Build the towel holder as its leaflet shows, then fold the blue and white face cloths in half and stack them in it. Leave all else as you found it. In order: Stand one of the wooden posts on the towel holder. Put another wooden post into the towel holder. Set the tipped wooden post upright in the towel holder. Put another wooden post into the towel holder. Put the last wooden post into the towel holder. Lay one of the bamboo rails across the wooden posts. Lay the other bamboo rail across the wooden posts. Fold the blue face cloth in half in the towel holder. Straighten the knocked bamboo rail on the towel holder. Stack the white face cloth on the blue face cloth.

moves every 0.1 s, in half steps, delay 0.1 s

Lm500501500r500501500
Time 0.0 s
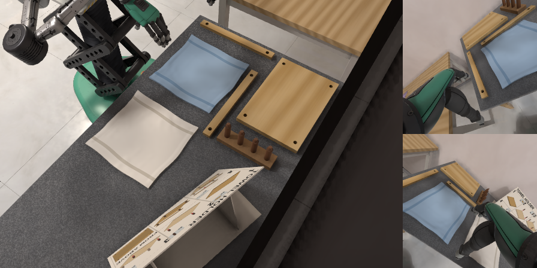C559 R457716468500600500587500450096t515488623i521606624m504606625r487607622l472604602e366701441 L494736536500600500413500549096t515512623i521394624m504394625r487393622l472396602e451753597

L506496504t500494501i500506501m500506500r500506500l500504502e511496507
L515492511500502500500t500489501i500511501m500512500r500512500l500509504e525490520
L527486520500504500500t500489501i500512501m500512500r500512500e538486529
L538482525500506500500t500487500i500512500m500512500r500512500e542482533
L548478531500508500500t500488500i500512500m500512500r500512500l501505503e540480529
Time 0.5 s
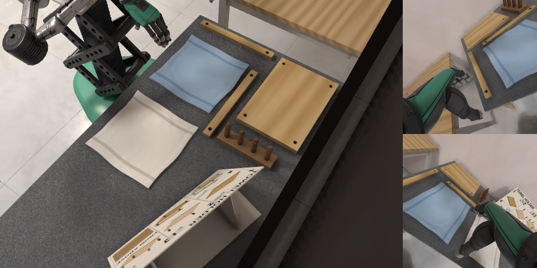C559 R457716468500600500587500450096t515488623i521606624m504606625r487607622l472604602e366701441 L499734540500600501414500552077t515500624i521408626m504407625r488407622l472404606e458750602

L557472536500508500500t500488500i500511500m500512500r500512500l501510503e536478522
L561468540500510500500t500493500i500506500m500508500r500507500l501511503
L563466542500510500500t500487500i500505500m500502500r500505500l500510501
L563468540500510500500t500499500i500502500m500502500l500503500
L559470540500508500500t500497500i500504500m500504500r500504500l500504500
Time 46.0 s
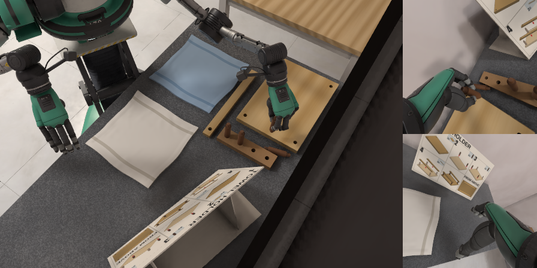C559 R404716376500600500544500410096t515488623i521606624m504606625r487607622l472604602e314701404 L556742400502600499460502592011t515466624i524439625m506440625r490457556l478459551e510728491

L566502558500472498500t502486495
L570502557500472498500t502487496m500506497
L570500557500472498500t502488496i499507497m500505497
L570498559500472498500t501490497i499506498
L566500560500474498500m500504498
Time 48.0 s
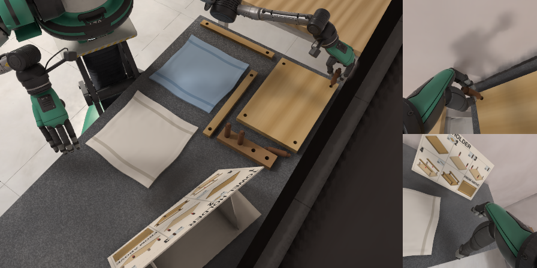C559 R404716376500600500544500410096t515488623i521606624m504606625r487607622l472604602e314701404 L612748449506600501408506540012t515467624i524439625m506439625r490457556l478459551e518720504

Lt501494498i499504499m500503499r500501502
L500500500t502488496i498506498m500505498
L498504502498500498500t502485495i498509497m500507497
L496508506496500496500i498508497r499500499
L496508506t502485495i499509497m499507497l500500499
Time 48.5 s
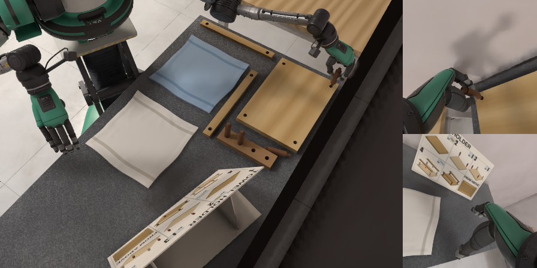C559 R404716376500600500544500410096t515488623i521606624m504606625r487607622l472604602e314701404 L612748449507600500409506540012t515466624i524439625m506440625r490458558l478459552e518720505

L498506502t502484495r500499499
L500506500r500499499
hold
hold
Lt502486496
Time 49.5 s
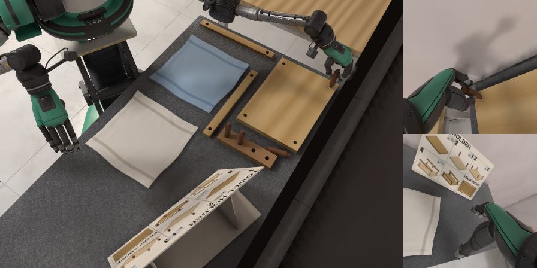C559 R404716376500600500544500410096t515488623i521606624m504606625r487607622l472604602e314701404 L612750449508600499409508540012t515466624i524439625m506440625r490457556l478459551e517722506

L498504502t501493498i499506499m500503499
L498504500t500491497i499506498
L498504500r500500499
L500506500l500500499
L500506498t501491498
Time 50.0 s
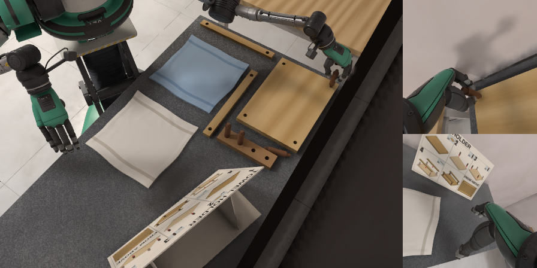C559 R404716376500600500544500410096t515488623i521606624m504606625r487607622l472604602e314701404 L611751450508600499409508540012t515467624i524439625m506440625r490457557l478459552e517723507

L500504498t502489497i499506498m500504498
L500502500t502488497i499507498
hold
Lt501489497
hold
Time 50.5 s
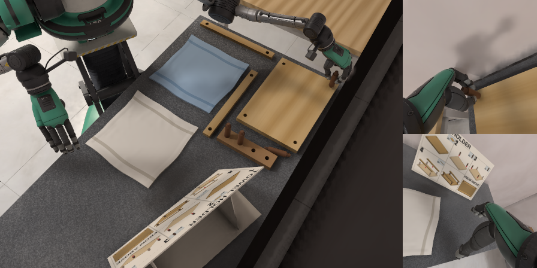C559 R404716376500600500544500410096t515488623i521606624m504606625r487607622l472604602e314701404 L611752449508600499409508540012t515466624i524439625m506440625r490457556l478459551e517723507

Lt501492497i498505498m499503499
L500500500t501493498
L500504500
L500506500t501491497i499506498
L500506502t502486495i499508497m500505498
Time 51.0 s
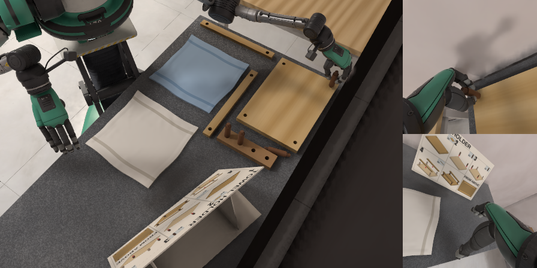C559 R404716376500600500544500410096t515488623i521606624m504606625r487607622l472604602e314701404 L611753449508600499409508540012t515467624i523439625m505440625r490457556l478459551e517723507

L500504502t502485495i499509497m500506498
L498504500t502484494
L498506500t502483494i498510497m500507497
L500506500t502482494
L500506500t502483494i498511497
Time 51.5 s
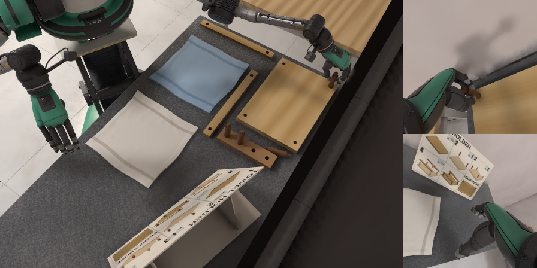C559 R404716376500600500544500410096t515488623i521606624m504606625r487607622l472604602e314701404 L611754449508600499409508540011t515465623i524439625m505440625r490457556l478459551e517724507

L500508500t502482494i498512496m500508497
Lt502483494
Lt502484495i498511496m500507497
Lt501486495
Lt501487496i498510497
Lt502483494i498511496
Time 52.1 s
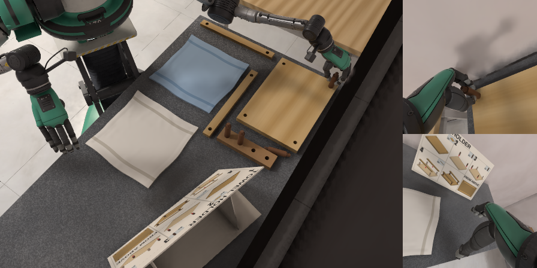C559 R404716376500600500544500410096t515488623i521606624m504606625r487607622l472604602e314701404 L612754449509600498409509540011t515465624i524439625m505440625r490457556l478459551e516724507

Lt503473488i497516494m500513494
Lt504468485i496519492m500515493
L500508500
L500510500
L500514500i496520492
L500516502
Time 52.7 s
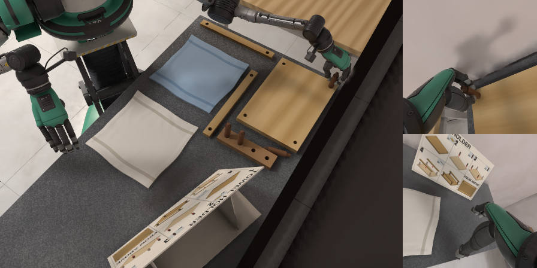C559 R404716376500600500544500410096t515488623i521606624m504606625r487607622l472604602e314701404 L612754449509600498409509540009t515464623i525439625m506441625r490457556l478459551e516724507

L500518502t504470486i496519492
L500520500t504471487i495518493m499514493
L500520500t504472488
hold
Lt504473488i496518493m500513494
L500520502
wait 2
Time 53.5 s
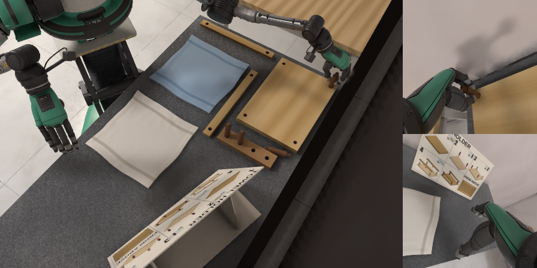C559 R404716376500600500544500410096t515488623i521606624m504606625r487607622l472604602e314701404 L611755449509600498409509540009t515464623i525439625m506441625r490457556l478459551e516724507

L500514500t502486495i497509497m500506497
L500508500502500502500t499500500i499500500m500501500
L500504500t500501500i499500500m499500500
L500500502t500499500i500501500m500501500
L498496502
L498492500
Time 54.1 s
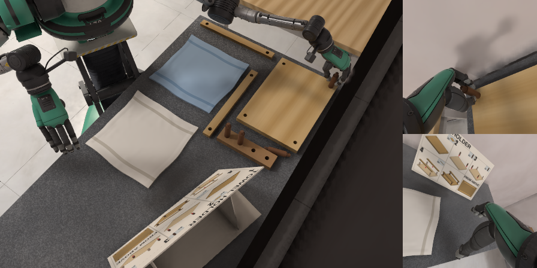C559 R405716376500600500544500410096t515488623i521606624m504606625r487607622l472604602e314701404 L612755450508600499409508540013t514466624i525437626m505440625r490457556l478459551e516724507

L500492500
L500494500i500502499
Lt501497499m500501499
Lt501496499i500503499
Lt501496498
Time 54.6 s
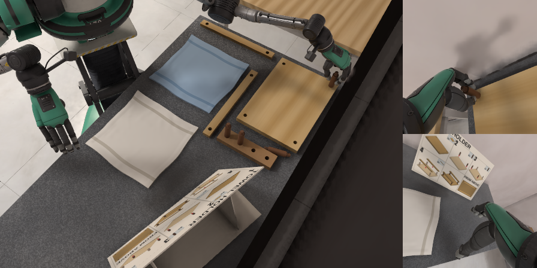C559 R404716376500600500544500410096t515488623i521606624m504606625r487607622l472604602e314701404 L611754450509600499409508540012t514466624i526438625m505440625r490457556l478459551e517724507

Lt501495498i499503499
Lt501495499i497504499m501502499r500503510l501502509
L500500502t502485496i496509497m501507497r500502508l501502507
L500504502t503476491i496514495m500511495r500501503l501501503
L500506500t504473488i497516494m499512494l501499498
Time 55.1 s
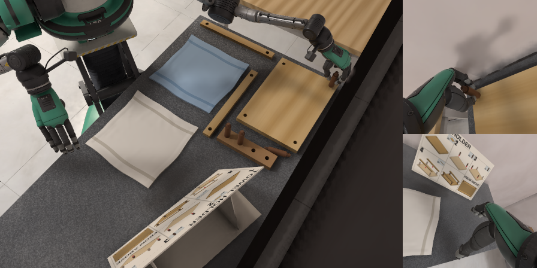C559 R404716376500600500544500410096t515488623i521606624m504606625r487607622l472604602e314701404 L611754450509600499409508540011t515465624i524438625m506441624r490460564l479461558e517724507

L500508498
L500510500t503475489r500500497l500499498
L500512500l500500498
L500514500t503474489i496517494m500511495r500499497l500500498
L500520500t504471486i496519493m500513494r500499497l500499498
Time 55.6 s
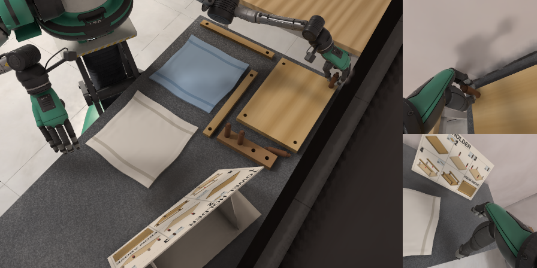C559 R404716376500600500544500410096t515488623i521606624m504606625r487607622l472604602e314701404 L612755450509600498409509540008t514463623i525438625m505442624r490459559l479460554e516724507

L500524500t505467483i496521492m500515493l500499498
L500528502t506466482i496522491m501515492r500499498
L500532500l500499499
L502532498t506469483i493524490m501508496
hold
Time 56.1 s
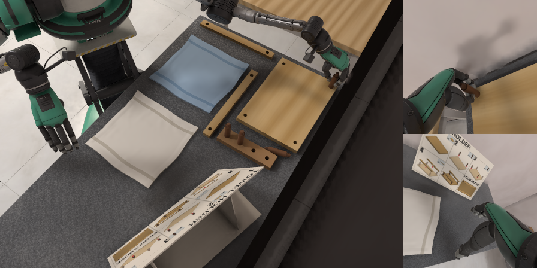C559 R404716377500600500545500410096t515488623i521606624m504606625r487607622l472604602e314701404 L611757450510600498409510539001t512459621i528436626m506450620r490458556l478458551e516725507

Lt508474487i493524490
Lt508476488r499499500
hold
Lt507482492i499519493m500504498
L498512498t502494498i500507498m500501499r501500500
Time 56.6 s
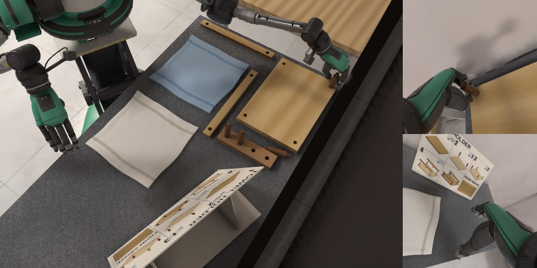C559 R404716376500600500544500410096t515488623i521606624m504606625r487607622l472604602e314701404 L612758450510600498409510539001t511459621i522435626m506450620r490457556l478458551e516725507

L500508500t500501500i500499500m500499500r501501500
L500504500
L498498500
L498492500
L500490500
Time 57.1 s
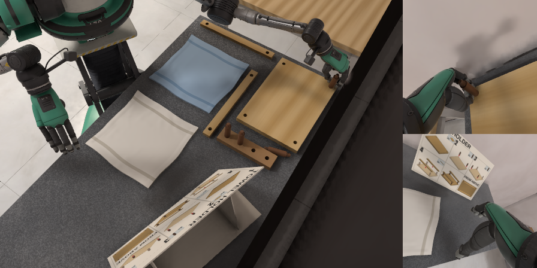C559 R404716376500600500544500410096t515488623i521606624m504606625r487607622l472604602e314701404 L612759450508600499409508540005t511461622i522433626m506449620r491458556l478458551e516725507

L500490500t504505502i501503499m501492504r499502510l501503508
L498492500t504501502i501505499m501494504r499502509
Lt504500501r500501504l501502504
Lt502497500i500503500r500499498l500499498
Li500503499m500501500r500500497l500500497
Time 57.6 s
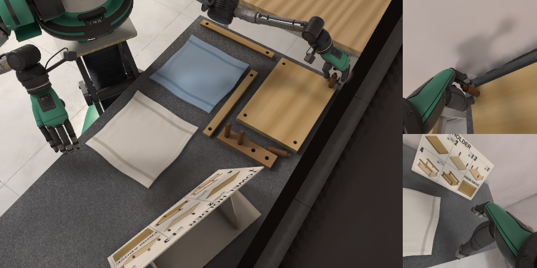C559 R404716376500600500544500410096t515488623i521606624m504606625r487607622l472604602e314701404 L612757450509600499409508540010t514464624i523435626m507443624r490460564l479461558e516725507

Lt500497499r500499498l500499498
Lt500498499i500502499
L500500498t500499500i500501500r500499500l500500501
L500498498t501501500i500499500m500499500r500500501
L498496496t501502500i500498500m500498500
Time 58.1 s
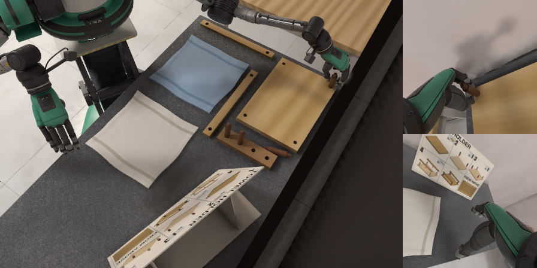C559 R404716376500600500544500410096t515488623i521606624m504606625r487607622l472604602e314701404 L612757450509600499409508540010t513464624i524435626m507444624r490459561l478460555e516724507

L498496496t501503500i500498500m500497500
L498488498t500503500i500497500m500496500
L500480500t500506500i500495500m500492500r500500501
L500470500t501510501i500494500m500487501r500500502l500500502
L500466500i500497500m500490501
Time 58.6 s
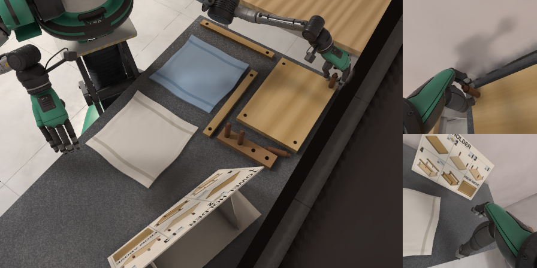C559 R404716376500600500544500410096t515488623i521606624m504606625r487607622l472604602e314701404 L612754450509600499409508540021t514469624i524430626m507437624r490459562l478460556e517723507

L500462502i500500499r500500502
L500458502500500498500i500502500m500499500r500500502l501500501
L502456500498500496500t500501500i500501500l501500501
L502458500496500494500r500501501
L504464500494500494500r500501501l500501501
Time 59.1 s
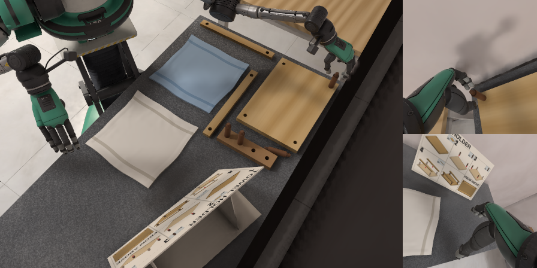C559 R404716376500600500544500410096t515488623i521606624m504606625r487607622l472604602e314701404 L612744450510599498409510540033t515477625i524429626m507429625r490459565l479460559e518721507

L504470498493500492500
L504476496496500494500
L504480496498500494500
hold
hold
